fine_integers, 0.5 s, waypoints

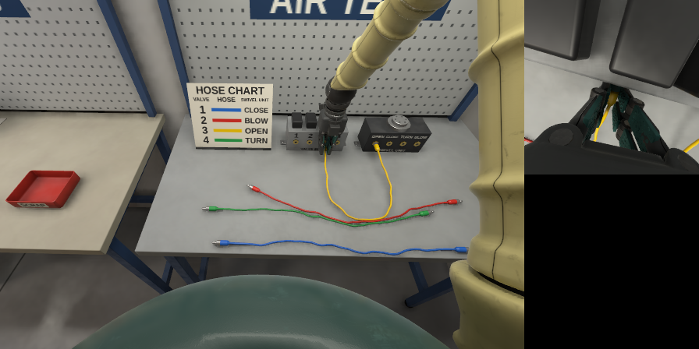R 766 -216 910, -1 0 -100, -1 -100 0, 15. Base. Camera 127 1 1523, 64 1 -77, 2 -100 0
76638,-21551,91036,-31411,88,103,1474,0,0,0

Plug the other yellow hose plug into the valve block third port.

77659,-21566,91137,-31403,47,69,694,5,0,-1
